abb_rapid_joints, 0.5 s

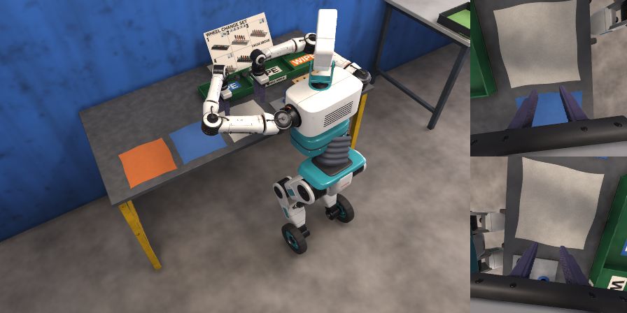R joints 108 -9 -88 75 -73 94 -1, 383 124 945, 0 0 -100, 100 -8 0, 50. L joints 119 67 -103 110 -74 100 128, 400 335 946, 0 0 -100, -100 8 0, 50. Torso joints 260. Base. Camera -910 978 2264, 58 -30 -76, -54 -84 -8
T_ROB_R: MoveAbsJ [107.8,-9.3,-87.8,74.8,-72.8,94.1,-0.5], vmax, fine, tool0;
T_ROB_R: g_MoveTo 50.2;
T_ROB_L: MoveAbsJ [119.5,67.3,-102.7,110.0,-74.5,100.2,128.0], vmax, fine, tool0;
T_ROB_L: g_MoveTo 50.0;
Set_torso [259.6];
Set_base [0.0,0.0,0.0];

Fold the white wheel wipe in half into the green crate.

T_ROB_R: MoveAbsJ [100.9,-7.1,-94.0,80.2,-78.4,87.0,2.5], vmax, fine, tool0;
T_ROB_L: MoveAbsJ [110.0,67.5,-105.8,112.7,-81.9,89.5,128.3], vmax, fine, tool0;
